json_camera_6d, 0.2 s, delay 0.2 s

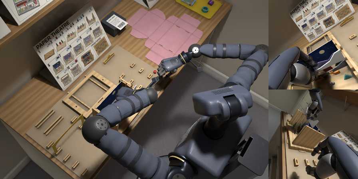R 146 -60 1507, -44 60 67, -80 7 -59, 17, tips 14 24 124, 15 69 126, 6 43 74, -10 40 66, -21 39 60. L -44 53 1369, -13 47 88, 85 51 -15, 0, tips 15 -40 124, 24 -52 126, 6 -54 125, -10 -43 56, -22 -42 51. Base. Camera 2194, 7 -52 -85
{"right": {"position": [0.146, -0.060, 1.507], "rotation": [0.402, 0.797, -0.451, -0.802, 0.068, -0.594], "gripper": 0.017, "thumb": [0.014, 0.024, 0.124], "index": [0.015, 0.069, 0.126], "middle": [0.006, 0.043, 0.074], "ring": [-0.010, 0.040, 0.066], "little": [-0.021, 0.039, 0.060]}, "left": {"position": [-0.044, 0.053, 1.369], "rotation": [0.519, -0.721, 0.459, 0.845, 0.513, -0.150], "gripper": 0.000, "thumb": [0.015, -0.040, 0.124], "index": [0.024, -0.052, 0.126], "middle": [0.006, -0.054, 0.125], "ring": [-0.010, -0.043, 0.056], "little": [-0.022, -0.042, 0.051]}, "base": [0.000, 0.000, 0.000]}

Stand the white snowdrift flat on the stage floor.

{"right": {"position": [0.146, -0.060, 1.507], "rotation": [0.402, 0.797, -0.451, -0.801, 0.068, -0.594], "gripper": 0.017, "thumb": [0.015, 0.024, 0.124], "index": [0.015, 0.070, 0.126], "middle": [0.006, 0.043, 0.074], "ring": [-0.010, 0.040, 0.065], "little": [-0.021, 0.039, 0.060]}, "left": {"position": [-0.042, 0.053, 1.375], "rotation": [0.520, -0.728, 0.447, 0.845, 0.514, -0.145], "gripper": 0.000, "thumb": [0.016, -0.047, 0.122], "index": [0.022, -0.046, 0.124], "middle": [0.006, -0.050, 0.123], "ring": [-0.010, -0.042, 0.056], "little": [-0.021, -0.041, 0.051]}, "base": [0.000, 0.000, 0.000]}
